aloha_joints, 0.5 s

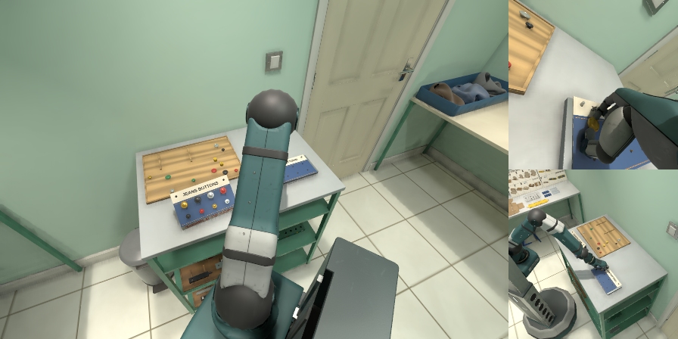R joints 72 40 110 -8 0, 247 -538 16, 0 -1 -100, 31 -95 1, 9, tips 17 29 106, 18 63 107, 6 45 63. Torso joints 655. Base. Head -60 46. Camera -21 104 748, 35 -60 -72, -87 -50 0
[1.262, 0.705, 1.923, -0.139, -0.001, 0.10, 0.017, 0.029, 0.106, 0.018, 0.063, 0.107, 0.006, 0.045, 0.063, 0.655, 0.000, 0.000, 0.000, -1.049, 0.800]

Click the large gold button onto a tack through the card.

[1.264, 0.705, 1.921, -0.133, -0.004, 0.00, 0.017, 0.033, 0.105, 0.018, 0.059, 0.106, 0.006, 0.044, 0.064, 0.655, 0.000, 0.000, 0.000, -1.048, 0.800]
